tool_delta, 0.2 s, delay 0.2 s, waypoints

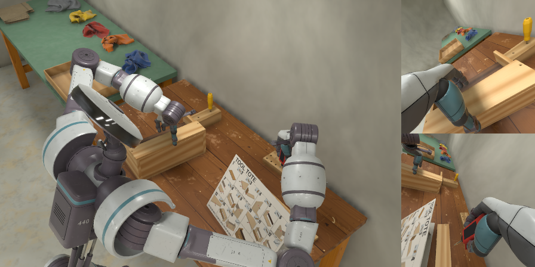R 315 1144 1158, -1 100 0, -2 0 100, 33, tips 4 30 150, 32 79 153, 8 89 155. L -178 1311 1488, 0 100 -1, 55 0 -84, 103, tips 21 4 153, 30 -119 155, 6 -120 154. Base. Camera 1500, -1 66 75, 100 1 0

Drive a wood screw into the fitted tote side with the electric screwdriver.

R481592519500503494486t514545484i498477491m498480492 L507495465499500527501t500500500i500500500m500500500 B500500500
